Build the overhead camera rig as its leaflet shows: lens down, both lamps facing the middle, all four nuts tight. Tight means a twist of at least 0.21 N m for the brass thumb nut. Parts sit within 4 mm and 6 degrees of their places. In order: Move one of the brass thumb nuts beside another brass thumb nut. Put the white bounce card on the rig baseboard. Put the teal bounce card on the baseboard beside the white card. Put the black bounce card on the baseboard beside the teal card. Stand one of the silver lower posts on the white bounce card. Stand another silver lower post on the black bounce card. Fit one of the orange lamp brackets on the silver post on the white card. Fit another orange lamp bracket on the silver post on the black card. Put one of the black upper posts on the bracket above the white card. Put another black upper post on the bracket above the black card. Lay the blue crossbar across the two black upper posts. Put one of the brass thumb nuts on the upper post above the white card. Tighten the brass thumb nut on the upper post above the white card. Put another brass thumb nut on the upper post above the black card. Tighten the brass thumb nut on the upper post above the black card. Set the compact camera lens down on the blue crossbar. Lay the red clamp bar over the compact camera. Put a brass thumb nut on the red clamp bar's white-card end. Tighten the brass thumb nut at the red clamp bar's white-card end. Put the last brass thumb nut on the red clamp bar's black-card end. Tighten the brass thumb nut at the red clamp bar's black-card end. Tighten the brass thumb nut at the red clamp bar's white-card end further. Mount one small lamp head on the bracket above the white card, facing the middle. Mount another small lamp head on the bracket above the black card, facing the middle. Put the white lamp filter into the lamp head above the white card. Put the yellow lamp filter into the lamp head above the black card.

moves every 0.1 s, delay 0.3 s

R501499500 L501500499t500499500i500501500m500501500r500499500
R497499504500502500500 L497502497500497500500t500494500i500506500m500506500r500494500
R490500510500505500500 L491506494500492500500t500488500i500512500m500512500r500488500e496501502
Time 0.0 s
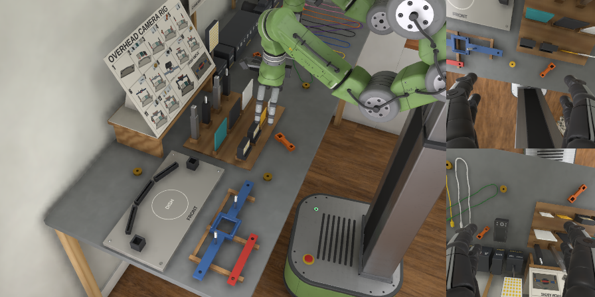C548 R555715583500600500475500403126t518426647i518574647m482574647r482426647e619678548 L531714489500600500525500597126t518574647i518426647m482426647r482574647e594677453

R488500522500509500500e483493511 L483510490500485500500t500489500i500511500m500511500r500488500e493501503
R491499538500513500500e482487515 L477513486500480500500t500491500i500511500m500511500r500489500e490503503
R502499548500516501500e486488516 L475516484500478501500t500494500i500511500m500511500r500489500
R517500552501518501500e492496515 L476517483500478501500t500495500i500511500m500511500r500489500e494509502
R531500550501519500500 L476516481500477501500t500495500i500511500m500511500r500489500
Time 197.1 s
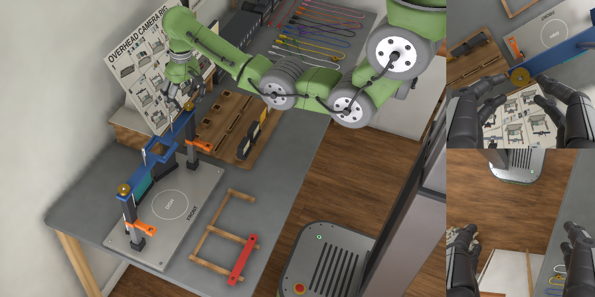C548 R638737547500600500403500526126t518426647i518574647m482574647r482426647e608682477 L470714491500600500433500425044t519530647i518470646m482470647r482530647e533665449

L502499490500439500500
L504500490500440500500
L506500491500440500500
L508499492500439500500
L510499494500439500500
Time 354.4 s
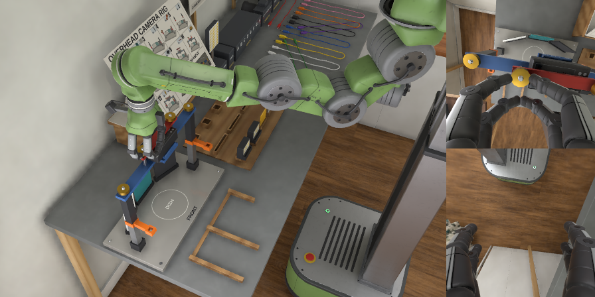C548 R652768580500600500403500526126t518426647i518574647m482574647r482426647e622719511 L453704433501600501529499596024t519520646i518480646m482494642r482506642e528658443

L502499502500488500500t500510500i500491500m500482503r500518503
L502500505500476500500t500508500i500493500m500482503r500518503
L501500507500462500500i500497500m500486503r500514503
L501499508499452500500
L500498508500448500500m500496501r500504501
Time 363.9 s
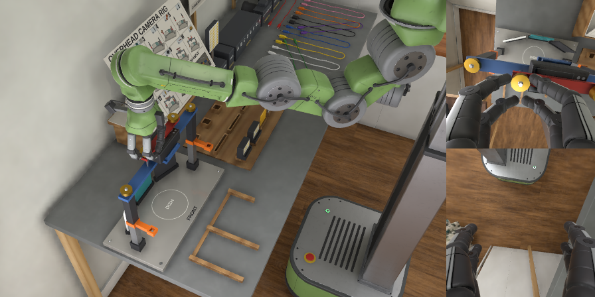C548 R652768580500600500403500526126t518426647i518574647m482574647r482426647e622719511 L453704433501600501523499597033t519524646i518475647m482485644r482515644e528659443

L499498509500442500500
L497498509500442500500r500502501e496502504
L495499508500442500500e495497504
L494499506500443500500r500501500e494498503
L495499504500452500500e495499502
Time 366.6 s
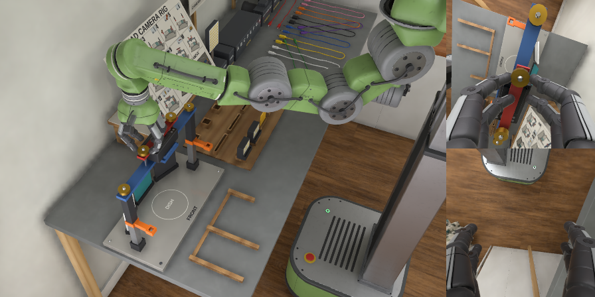C548 R652768580500600500403500526126t518426647i518574647m482574647r482426647e622719511 L450704439500600501401500516026t518520648i518478648m482484646r482515647e524662445

Lt501482494i500526490m500509497r500491497
Lt501489497i500516495m500500501r500500501
hold
Li500518494
L502499500499501500500m500502499r500498499
L502499500499505500500
L503499499500508500500
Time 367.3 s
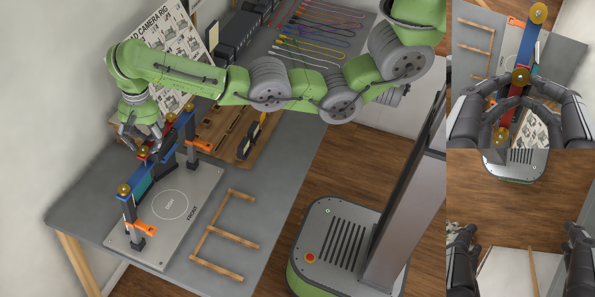C548 R652768580500600500403500526126t518426647i518574647m482574647r482426647e622719511 L450704439500600501401500516024t518519647i518479647m482493643r482507642e524662445

L503499499500507500500
Lt500487495i500519493m500504498r500496498
L501499500t499485494i500522491m500507497r500493497
Lt499483493i500526489m500510495r500490495
Lt500480491i500530486m500514493r500486493
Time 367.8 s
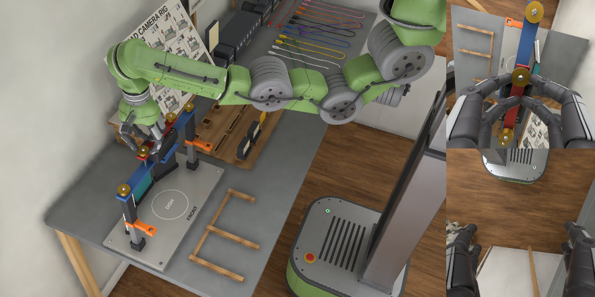C548 R652768580500600500403500526126t518426647i518574647m482574647r482426647e622719511 L450704439500600500403500524024t519519647i518480647m482493642r482507642e524662445

L502499500500505500500t500478490i501533484m500516491r500484491
L503499499500510500500t500477489i501534483m500517490r500483490
L503499498500512501500t500477490
L503499498500511501500
L502499498500508500500
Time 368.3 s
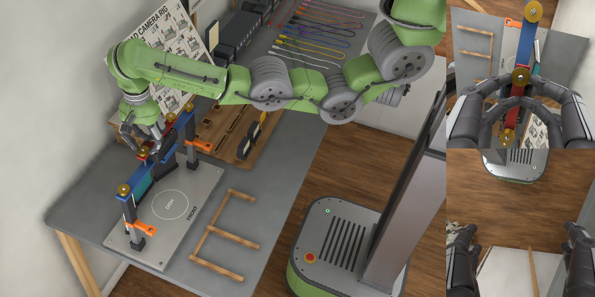C548 R652768580500600500403500526126t518426647i518574647m482574647r482426647e622719511 L450704439500600500404500529022t519518646i518480646m482494642r482505642e524661446

hold
hold
L502499498500505500500
L503499498500510500500
L503499497500512500500
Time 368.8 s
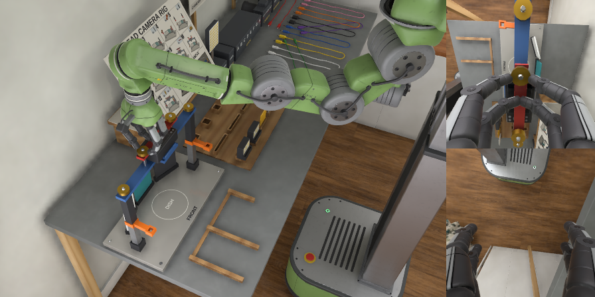C548 R652768580500600500403500526126t518426647i518574647m482574647r482426647e622719511 L451704439500600500409500541022t519518646i518480646m482494642r482505641e525661445

L503499498500511501500
L502499498500507501500
hold
hold
L501499498499506500500
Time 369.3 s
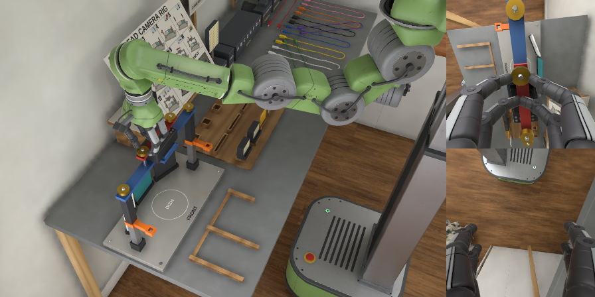C548 R652768580500600500403500526126t518426647i518574647m482574647r482426647e622719511 L452704438500600501416499554022t519518646i518481646m482494642r482505641e526660445

L502499498499511500500
L502499497500512500500i501533484r500484491
L502499497500511500500i501533484
L502499497500508500500i501533484
Li501533484
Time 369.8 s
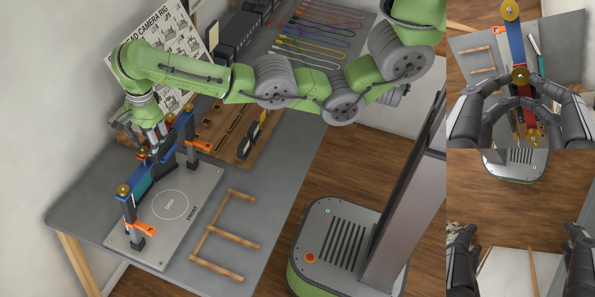C548 R652768580500600500403500526126t518426647i518574647m482574647r482426647e622719511 L452704438500600500421500562021t519518646i518481646m482494642r482505641e526660445

Li502533484
Li502533484
Li502533484
L501499498500505500500i502533484
Re500499500 L501499498500510500500i502533484e500503499
L502500497500512501500i502533484
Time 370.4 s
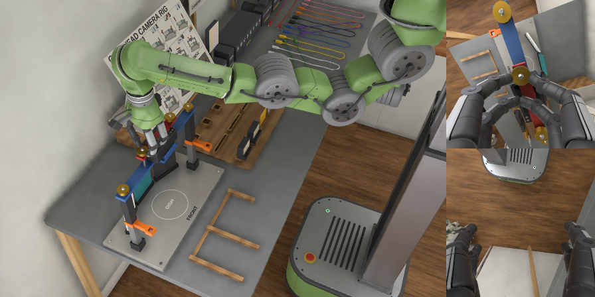C548 R652768580500600500403500526126t518426647i518574647m482574647r482426647e622719511 L452704438500600501429500570021t519518646i518481646m482495642r482505641e527659445

L502500497500511501500i502533484
L502500498500507500500i502533484
Li502532484
Li502532484
Li502532484
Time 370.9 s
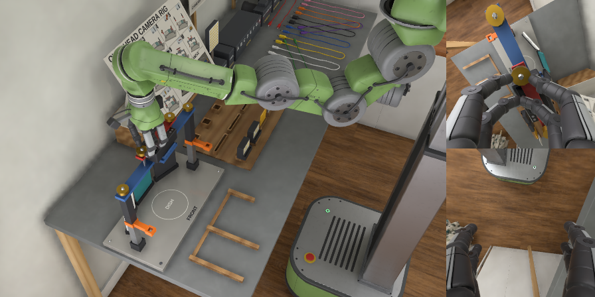C548 R652768580500600500403500526126t518426647i518574647m482574647r482426647e622719511 L453704437500600501441499580021t519518646i518481646m482495642r482505641e527660445

L501500499500502500500i502532484
L501499498500506500500i502532484
L502499498500510500500i502532484
L502499497499512500500i502532484
Re500499500 L502499497500511500500i502532484e500504499
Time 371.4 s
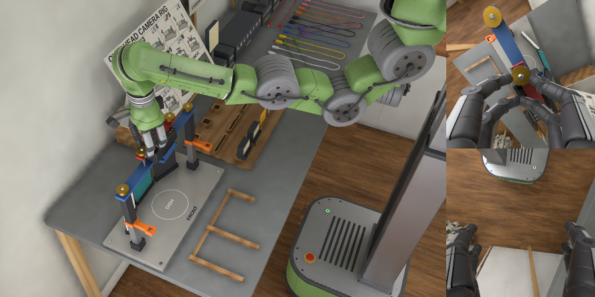C548 R652768580500600500403500526126t518426647i518574647m482574647r482426647e622719511 L453704437500600501444499583021t519518646i518481646m482495642r482505641e527660445

L502499498500507500500i502532484
Li502532484
Li503532484
Li503532484
L501500499500501501500i503532484
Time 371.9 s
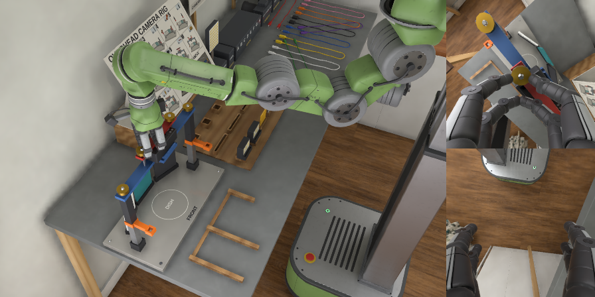C548 R652768580500600500403500526126t518426647i518574647m482574647r482426647e622718511 L453704436500600501456500590021t519518646i518481646m482495642r482505641e527660444

L501499499500505501500i503532484
L501499498500510500500i503532484
L501499498500512500500i503532484
L501499497500512500500i503532484e499502499
Li503532484
L501499499500503500500i503532484
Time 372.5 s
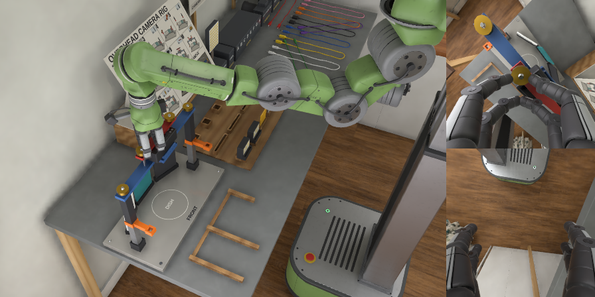C548 R652768580500600500403500526126t518426647i518574647m482574647r482426647e622718511 L453704436500600501465499594021t519518646i518481646m482495642r482505641e528660444

Lt499477489i503532484
Li503532484
L500499499500501500500i503532484
L501499498500505500500i503532484
L501499497500510501500i503532484
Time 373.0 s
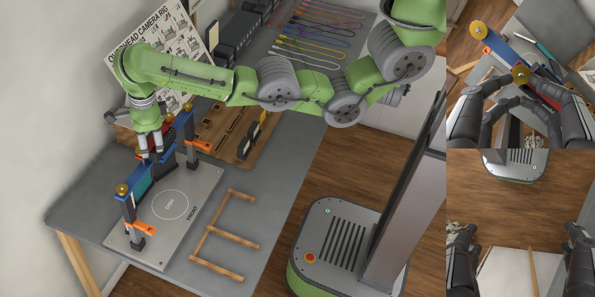C548 R652768580500600500403500526126t518426647i518574647m482574647r482426647e622719511 L453704436500600501473499596021t519518646i518482646m482495642r482505641e528661444

L501499497500513501500i504532484
L501499497499512500500i504532484
L501499498499508500500i504532484
Li504532484
Li504532484
